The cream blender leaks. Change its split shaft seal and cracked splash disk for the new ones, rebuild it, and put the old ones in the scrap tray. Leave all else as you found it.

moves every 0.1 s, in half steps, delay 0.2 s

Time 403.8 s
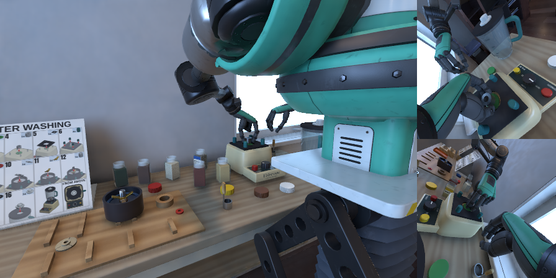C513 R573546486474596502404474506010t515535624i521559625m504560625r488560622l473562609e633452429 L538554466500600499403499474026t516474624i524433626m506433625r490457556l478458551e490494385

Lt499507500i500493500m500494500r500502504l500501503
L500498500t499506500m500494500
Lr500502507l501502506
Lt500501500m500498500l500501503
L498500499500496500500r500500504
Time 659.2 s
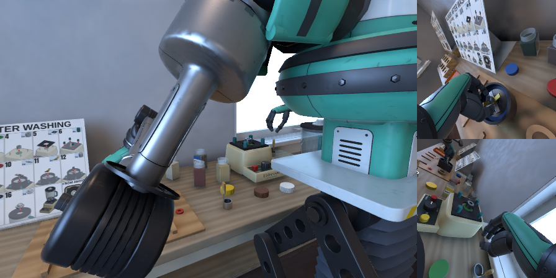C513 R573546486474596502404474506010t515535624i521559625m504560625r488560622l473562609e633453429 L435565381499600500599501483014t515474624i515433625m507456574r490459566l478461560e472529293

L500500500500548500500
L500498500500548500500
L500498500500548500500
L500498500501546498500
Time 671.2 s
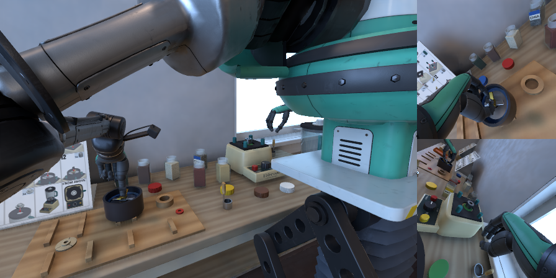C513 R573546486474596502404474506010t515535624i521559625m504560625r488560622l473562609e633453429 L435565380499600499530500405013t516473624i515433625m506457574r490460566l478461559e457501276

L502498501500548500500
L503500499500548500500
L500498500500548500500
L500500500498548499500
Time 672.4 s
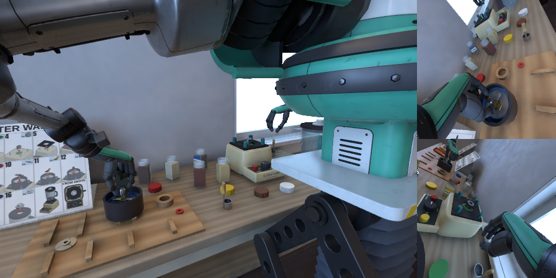C513 R573546486474596502404474506010t515535624i521559625m504560625r488560622l473562609e633453429 L434564380499600500444499417013t516473624i515433625m506457574r490460566l478461559e444488289

hold
hold
L501500498t499496500i500505500
hold
L501500498i500505500
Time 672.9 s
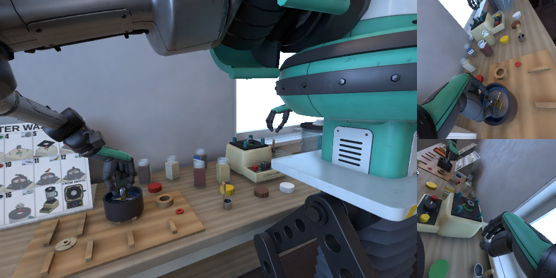C513 R573546486474596502404474506010t515535624i521559625m504560625r488560622l473562609e633453429 L434565380500600499442499419013t515473624i515433625m506457574r490460566l478461559e444488290

Lt500497500i500505500
L501498498500498500500t500502500i500505500
L501498498500494500500i500505500
L501500498500484500500i501506500
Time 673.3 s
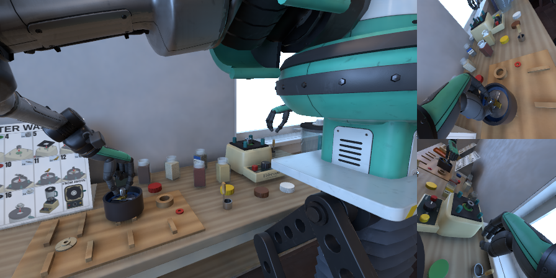C513 R573546486474596502404474506010t515535624i521559625m504560625r488560622l473562609e633453429 L434565380500600499442499418006t515470624i516440626m506457574r490460566l478461559e444488289

L500500500502472501500t501496499i501504498l501500500
L498502499502466501500t501490498i501508496m500500498r500500498l501500498
L500500500500462500500t502486497i502510496m500500497r500500497
L500500500500460500500r500500497l501500497
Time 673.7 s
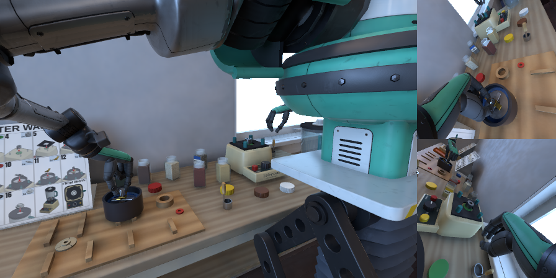C513 R573546486474596502404474506010t515535624i521559625m504560625r488560622l473562609e633453429 L434565380499600500456499410005t514470624i516444625m506457573r490460566l479460559e447490285

L503500499500460500500i502510496m500500497r500500497
L501502498500460500500i501511496m500500497r500500497l501500498
L501504498500460500500t502488496i501512495m500500497r500500497l500500498
L500504500500460500500m500500497r500500497l500500498
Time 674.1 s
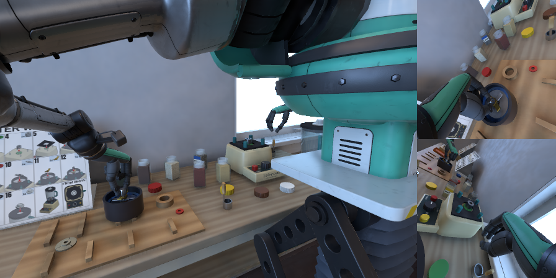C513 R573546486474596502404474506010t515535624i521559625m504560625r488560622l473562609e633453429 L435565380500600499483499401004t514469624i517444625m506456569r490460562l479460556e450492280

L500502500500462500500m500500497l500500498
L500502500500462500500t503487497i502511496m500500497r500499497l500499498
L500502500500460500500
L500502500499460502500m500500497l500499498
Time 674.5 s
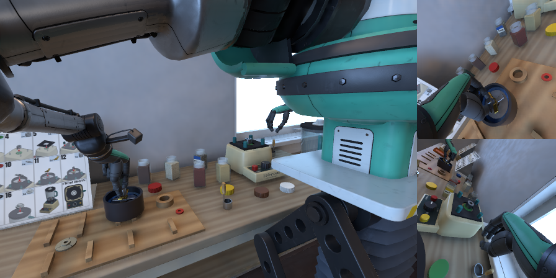C513 R573546486474596502404474506010t515535624i521559625m504560625r488560622l473562609e633453429 L435565380500600500507500400004t514469624i516444625m506456566r490460559l479460553e453494277

L501502498499460502500
L503502499500460500500t503487496m500499498r500499499l500499499
L502502501500460500500
L502502501500460500500
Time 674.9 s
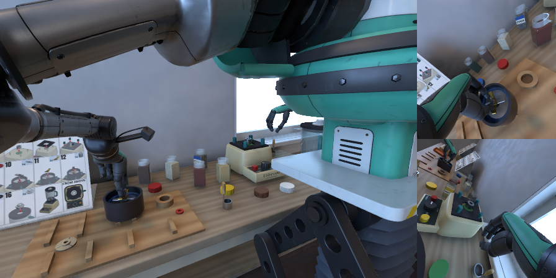C513 R573546486474596502404474506010t515535624i521559625m504560625r488560622l473562609e633453429 L435565380500600499534500406004t514469624i516444625m506456563r490459557l478459551e457500276

L500502500500460500500r499498499
L501502498500460500500
L500502500499460502500
L502502501499460502500
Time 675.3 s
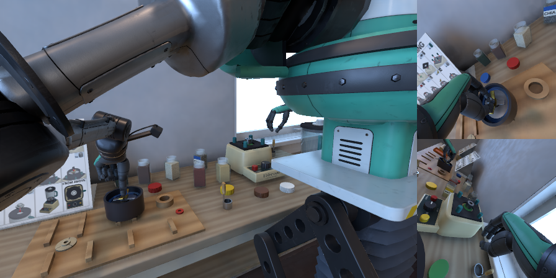C513 R573546486474596502404474506010t515535624i521559625m504560625r488560622l473562609e633453429 L435565380500600500559500419004t515469624i516444625m506455563r490457556l478458551e461508277

L502502501500460500500
L500502500500460500500
L500502500500462500500
L502502501500462500500
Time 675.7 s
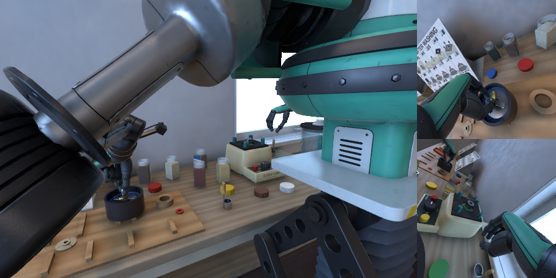C513 R573546486474596502404474506010t515535624i521559625m504560625r488560622l473562609e633453429 L435565380500600500579501439004t515469624i516444625m506455563r490457556l478458551e465515280

L502502501498460499500
L500502500498460499500
L500502500498460499500
L500502500500462500500
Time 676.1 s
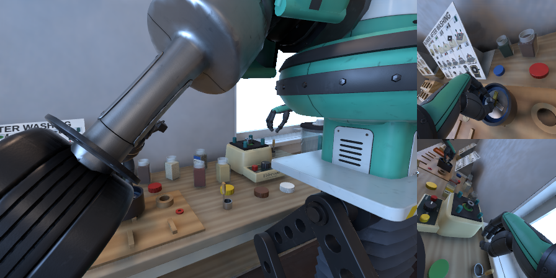C513 R573546486474596502404474506010t515535624i521559625m504560625r488560622l473562609e633453429 L435565380500600500593500463004t515468624i516444625m506455563r490457556l478458551e467522286

L500502500499462502500
L501504498499460502500
L500502500498460499500
L500502500498462499500
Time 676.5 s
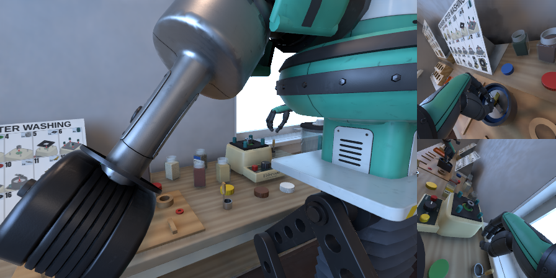C513 R573546486474596502404474506010t515535624i521559625m504560625r488560622l473562609e633452429 L435565380499600500599501489004t515468624i516444625m506455563r490457556l478458551e470528293

L500502500498462499500
L500502500500468500500
L500502500500478500500
L500502500500488500500
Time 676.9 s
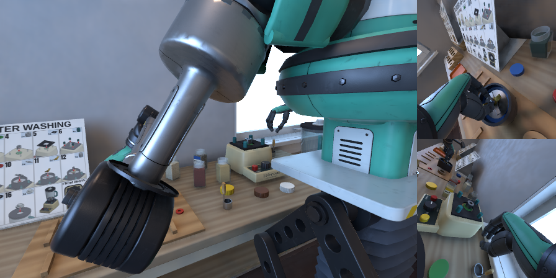C513 R573546486474596502404474506010t515535624i521559625m504560625r488560622l473562609e633453429 L435565380499600500599501517004t515468624i516444625m506455563r490457556l478458551e473533301

hold
hold
L500502500498500499500
hold
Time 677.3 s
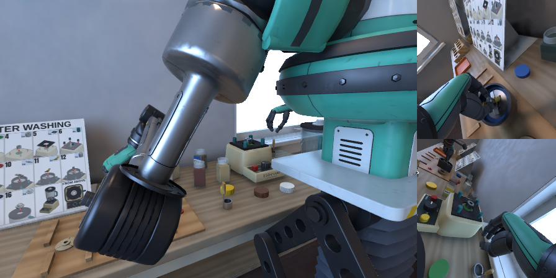C513 R573546486474596502404474506010t515535624i521559625m504560625r488560622l473562609e633453429 L435565380499600500597501524004t515468624i516444625m506455563r490457556l478458551e473533303

hold
Lt501490497i501508497
Lt500497499i500503499
Lt500501500i500499500
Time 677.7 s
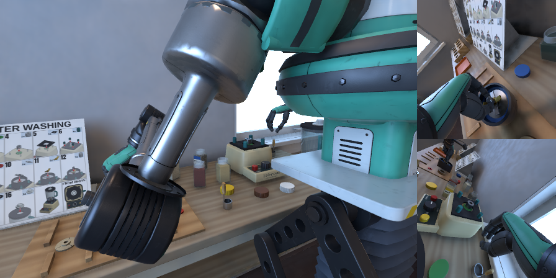C513 R573546486474596502404474506010t515535624i521559625m504560625r488560622l473562609e633453429 L435565380499600500597501525004t515468624i516444625m506455563r490457556l478458551e473533303

Lt500501500i500499500
Lt500502500i500498500
Lt500502500i500498500
Lt500505500i499493500m500500502r500501501l500501501
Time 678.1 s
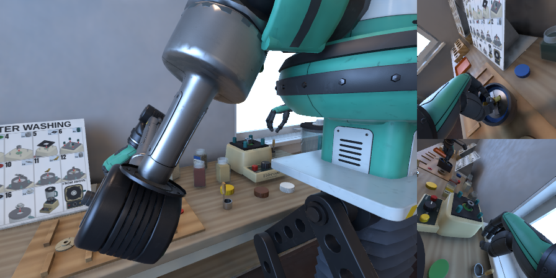C513 R573546486474596502404474506010t515535624i521559625m504560625r488560622l473562609e633453429 L435566380500600500597501524007t515470624i516442625m506455563r490457556l478458551e473533303

Lt500504500i499493500r500501502
Lt500501500i499494500m500501507r500502506l501502505
Lm500501504r500501504l501501503
Lm500501506r500501507l501501505
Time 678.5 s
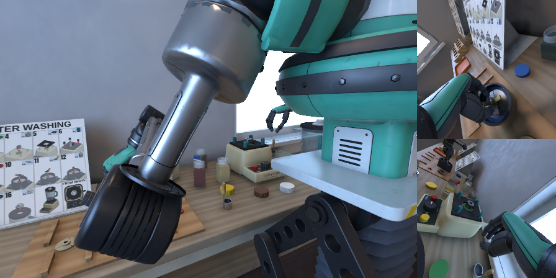C513 R573546486474596502404474506010t515535624i521559625m504560625r488560622l473562609e633453429 L435566380500600500597500524014t515474624i515434625m506456566r490458559l478460553e473533303

Lm500500505l500501504
Lm500500505r500501503l500501504
L498500499500506500500m500500502r500500501
L500500500500514500500m500500502r500500501
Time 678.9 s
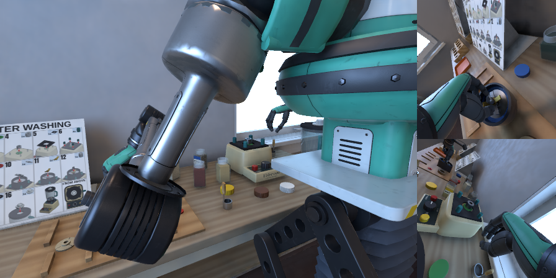C513 R573546486474596502404474506010t515535624i521559625m504560625r488560622l473562609e633453429 L435566380500600500597500524014t515474624i515433625m506457573r490460565l478461559e473533303

L500498500500526500500
L500498500500538500500
L498498499500544500500
L498498499500548500500
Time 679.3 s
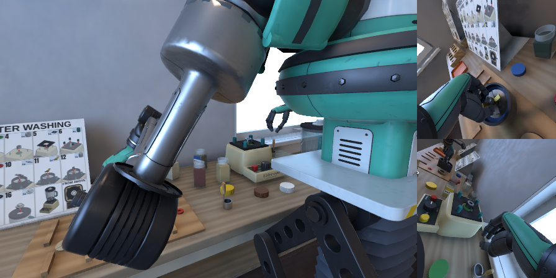C513 R573546486474596502404474506010t515535624i521559625m504560625r488560622l473562609e633453429 L435566380500600499600500508014t515473624i515433625m506457574r490460566l478461560e472531298

L498498499500548500500
L500498500500548500500e482462451
L502500501501548498500e481460453
L500498500503548499500e483460457
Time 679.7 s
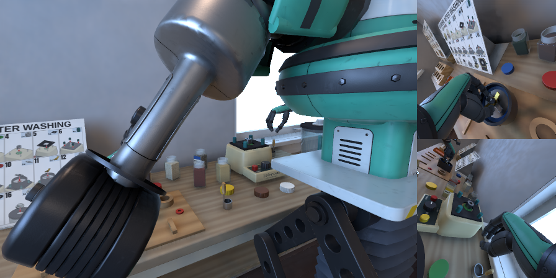C513 R573546486474596502404474506010t515535624i521559625m504560625r488560622l473562609e633453429 L435566380499600499597500475014t515473624i515433625m506457574r490460566l478461560e469525289

L499500497500546500500e486462461
L498498499500546500500
L500498500500548500500
L500500500501548498500
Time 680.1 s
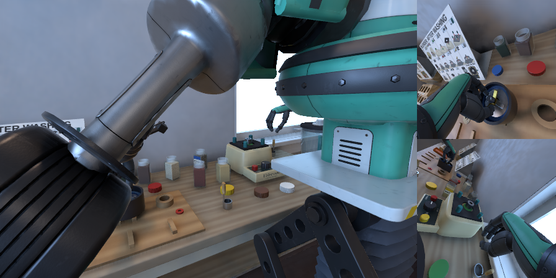C513 R573546486474596502404474506010t515535624i521559625m504560625r488560622l473562609e633452429 L435565380499600499583500444014t515473624i515433625m506457574r490460566l478461560e465517281

L500500500501548498500
L499498502500546500500
L499498502500546500500
L499500502500548500500t500500501
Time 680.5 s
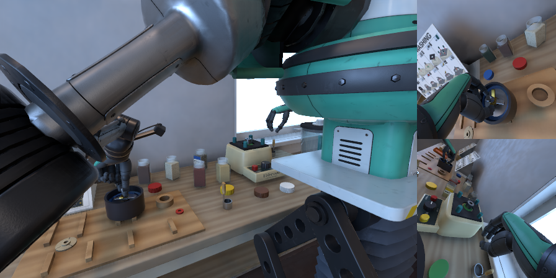C513 R573546486474596502404474506010t515535624i521559625m504560625r488560622l473562609e633453429 L435565380500600499560500420014t515474624i515433625m506457574r490460566l478461560e462509277

L498500499501548498500
L498500499501548498500
L499500497500548500500
L500500500500548500500t499501500i500500501
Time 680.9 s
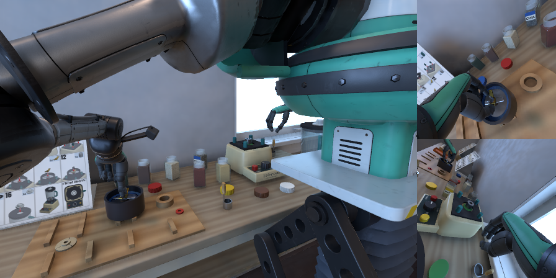C513 R573546486474596502404474506010t515535624i521559625m504560625r488560622l473562609e633453429 L435565380500600500530500405013t516473625i515433625m506457574r490460566l478461560e457499276

L500500500500548500500
L500500500500548500500
L501500498500548500500t499502500
L503500499498548499500
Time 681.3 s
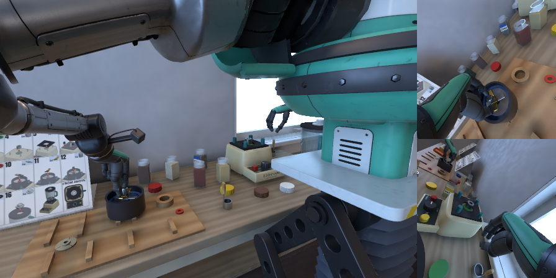C513 R573546486474596502404474506010t515535624i521559625m504560625r488560622l473562609e633453429 L434565380499600500497500400013t516472624i515433626m506457574r490460566l478461560e452493278

L502500501498548499500t499502500i500500499e478484529
L499498502501548498500e476482532
L499498502501546498500t500499500
L500498500500544500500
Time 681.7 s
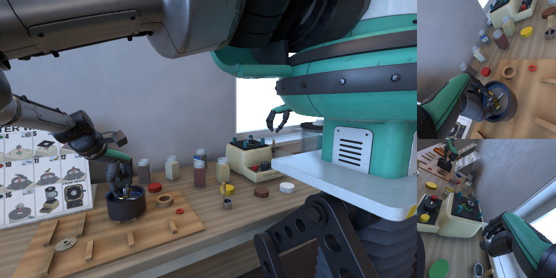C513 R573546486474596502404474506010t515535624i521559625m504560625r488560622l473562609e633452429 L434565380499600499464499407015t515475624i515433625m506457575r490460566l478461560e447490284

L500496500500534500500
L501498498500522500500
L501500498500510500500
hold
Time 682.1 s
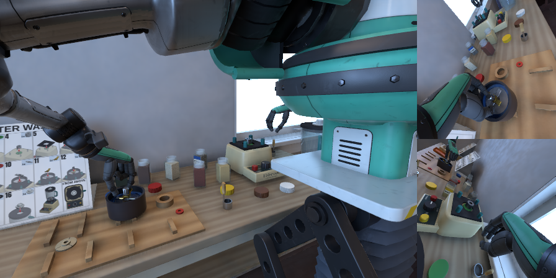C513 R573546486474596502404474506010t515535624i521559625m504560625r488560622l473562609e633453429 L434565380499600500442499419014t515473624i515433625m506457575r490460566l478461560e444487289

L500500500
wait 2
Lt500495500i500504500
L504500501
Lt500495500i500504500
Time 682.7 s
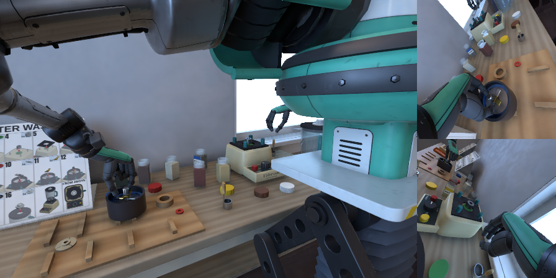C513 R573546486474596502404474506010t515535624i521559625m504560625r488560622l473562609e633453429 L434565380499600500442499419013t515473624i515433625m506457575r490460566l478461560e444487289

Lt500495500i500504500
L501498498500498500500t500496500i500504500
L501498498500492500500t500495500i500499500
L501500498500484500500t500495500
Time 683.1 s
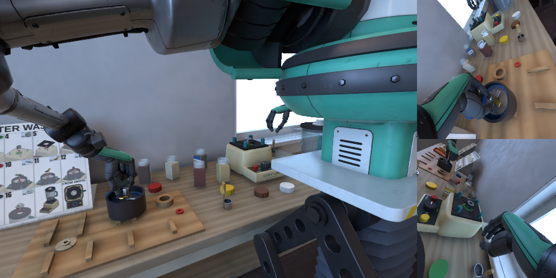C513 R573546486474596502404474506010t515535624i521559625m504560625r488560622l473562609e633453429 L435565380499600500442499419004t515466625i515437625m506457575r490460566l478461560e444487289

L500502500500474500500t500499500i500502500
L500500500500466500500t501496498i501507499m500500499r500500499l501499499
L500502500500462500500t501495497i501508498m500500497r500500497l501499497
L500502500500460500500t501494498
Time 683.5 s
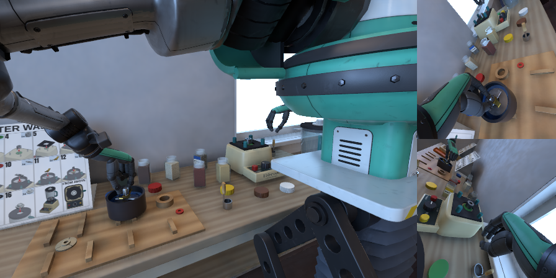C513 R573546486474596502404474506010t515535624i521559625m504560625r488560622l473562609e633453429 L435565380499600499453499412002t515464625i515437626m506457575r490460566l478461560e446489285

L500502500500460500500t501493498i501507498m500500497r500500497l500500497
L501502498502460501500t501492498m500500497r500500497
L501502498502460501500t501490497i501508498m500500497l500500498
L500502500500460500500t501489497i501509498m500500497r500500497l501499498
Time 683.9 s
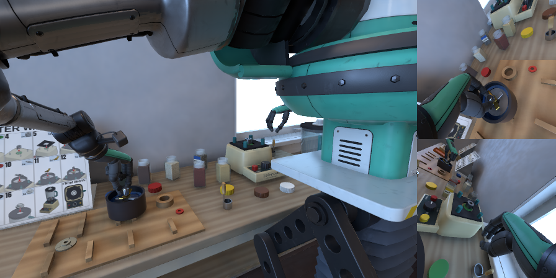C513 R573546486474596502404474506010t515535624i521559625m504560625r488560622l473562609e633453429 L435565380500600499479499402000t515463624i516440625m506456571r490460562l479460556e450491281

L502500501500462500500t502488496i502510497m500500497l501499498
L500502500500462500500t503486495i502511496m500500497r500499497l500499498
L500502500500460500500i502511496m500500497l500500498
L500502500500460500500m500500497r500499498l500499498
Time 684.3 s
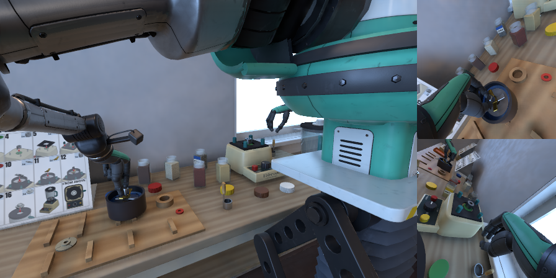C513 R573546486474596502404474506010t515535624i521559625m504560625r488560622l473562609e633453429 L435565380500600500507500400000t514463624i516441625m507456567r490460559l479460553e453493277

L502502501500460500500r500499498l500499499
L500500500500460500500m500499498
L500500500499460502500
L500502500499460502500r500499499
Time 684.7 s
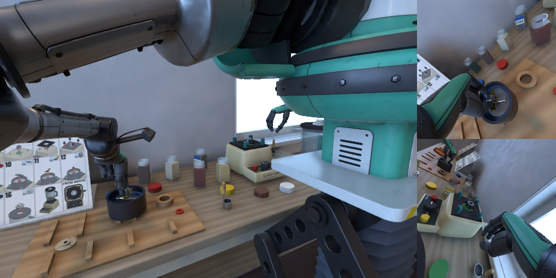C513 R573546486474596502404474506010t515535624i521559625m504560625r488560622l473562609e633453429 L435566380500600500534500406000t514462624i516442625m507456564r490458557l478458551e457499276

L500502500500460500500
L500502500500460500500t501492497i501508497
L500500500500460500500t501493498
L500500500500500500500t500506503i499496502m500501511r500502510l501503508
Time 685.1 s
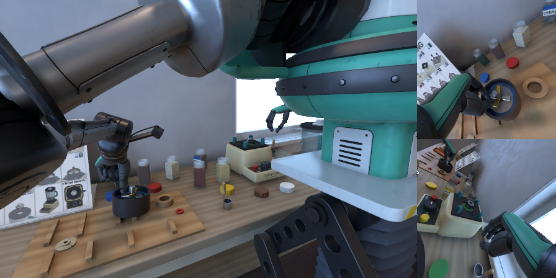C513 R573546486474596502404474506010t515535624i521559625m504560625r488560622l473562609e633453429 L435566380500600500559500419000t515456622i517446624m507455563r490457556l478458551e461507277

Lt500502502i499499502
Lt500500502
Lt500497500i500504500l500500502
Lt500499500i500505500
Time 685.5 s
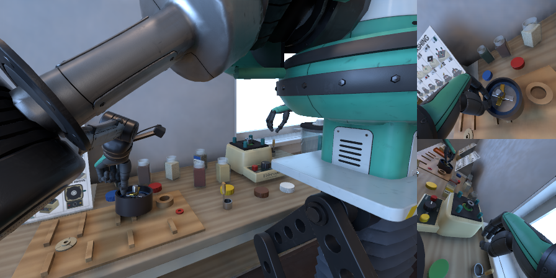C513 R573546486474596502404474506010t515535624i521559625m504560625r488560622l473562609e633453429 L435566380500600500562500421000t515459624i516444626m507456573r490460565l479461559e461508277

Lt501494498i501507498l500499500
Lt501488496i502512496m500500497r500500497l500500498
L498502499t502484494i503515494
L498504499m500500497r500500497l501500497
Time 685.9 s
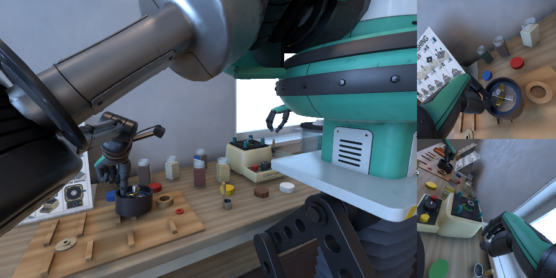C513 R573546486474596502404474506010t515535624i521559625m504560625r488560622l473562609e633453429 L435566380500600500562500421000t515458624i516447626m507456573r490459565l479461559e461508277

L498508499i502514494m500500497r500500497
L497508498m500500497r500500497l501499497
L497506498m500500497r500500497
L497506498m500500497r500500497l500500498
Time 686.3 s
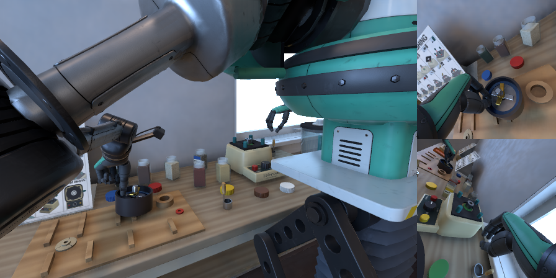C513 R573546486474596502404474506010t515535624i521559625m504560625r488560622l473562609e633453429 L435567380500600500562500421000t515457624i517448625m507456569r490459561l480461555e461508277

L494506498m500500497r500499497l500500498
L494504498501500498500m500500497
L495502497m500500497r500499498l500499498
L493504495m500499498
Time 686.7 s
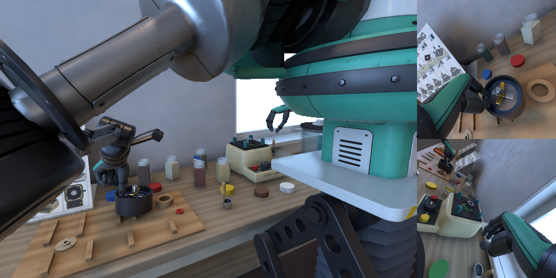C513 R573546486474596502404474506010t515535624i521559625m504560625r488560622l473562609e633453429 L434568380500600500562500421000t515457624i516447625m507456565r490459558l479460553e461508277

L493506495r499499499l500499499
L493504495l500499500
L495504497r499498499
Lr500499499l500499500
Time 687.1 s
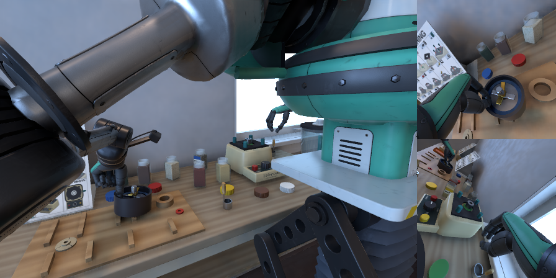C513 R573546486474596502404474506010t515535624i521559625m504560625r488560622l473562609e633453429 L433569379500600500562500421000t515457624i516447625m507455563r490458556l479459551e462508276

hold
hold
L500498500
L501492498
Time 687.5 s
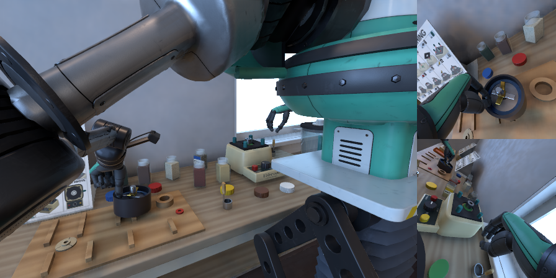C513 R573546486474596502404474506010t515535624i521559625m504560625r488560622l473562609e633453429 L432569379500600500562500421000t515457624i516448625m507455563r490457556l478458551e462508276

L503488499
L503486502499500502500
L502486504
L502486504
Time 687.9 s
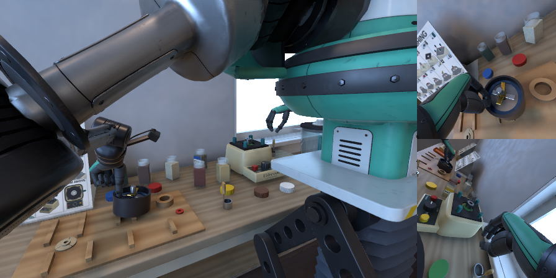C513 R573546486474596502404474506010t515535624i521559625m504560625r488560622l473562609e633453429 L433568379500600500562500421000t515457624i516448625m507455563r490457556l478458551e462507276

hold
hold
hold
hold
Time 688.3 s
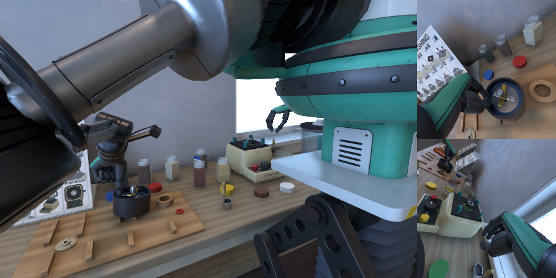C513 R573546486474596502404474506010t515535624i521559625m504560625r488560622l473562609e633453429 L433566379500600500562500421000t515457624i516448625m507455563r490457556l478458551e461507276

hold
L500500500
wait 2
L502498501500504500500t502488495i502512495m500500501r500500501
L503494502500508500500t501499498i500502498m500500502r500501504l500500502
L505488506500516500500t501511500i499490500m500500506r500502508l501503505
L510482510500522500500t501515500i499487500m500501506r500501506l501503507
L513478514500528500500t500513501r500500502
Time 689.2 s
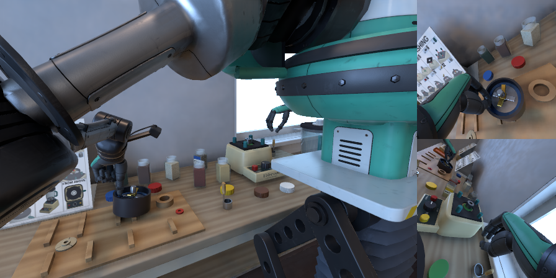C513 R573546486474596502404474506010t515535624i521559625m504560625r488560622l473562609e633453429 L433565380500600500557500418000t515460623i516445625m507455566r490459560l478459554e460506276

L515476513500532500500m499500502r500500502l500500503
L515480513500534500500m499500502r500500502
L514486512501534498500m500500502l500500501e475466507
L511494512501534498500m500500502r500501501e476466510
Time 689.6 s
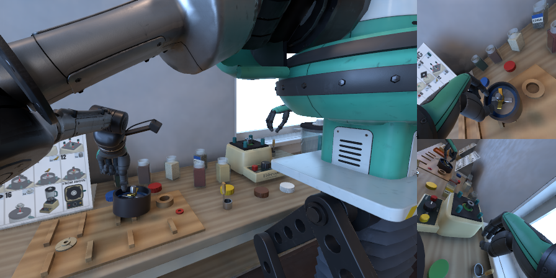C513 R573546486474596502404474506010t515535624i521559625m504560625r488560622l473562609e633453429 L437560383499600500536500407012t515472624i516434625m506456571r490459565l479461559e456500277

L511496512500534500500m500500502r500501501
L513496514500534500500m500500502
L514500512498534499500r500500501
L514502512501534498500
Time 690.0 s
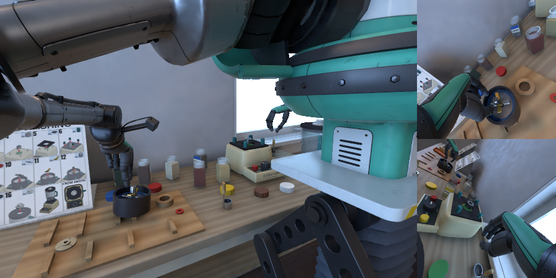C513 R573546486474596502404474506010t515535624i521559625m504560625r488560622l473562609e633453429 L439560385499600500515500401013t515473624i516434625m506456573r490460566l479461559e452494279

L513500514501532498500
L514502512500532500500
L515500513500534500500
L514502512500534500500
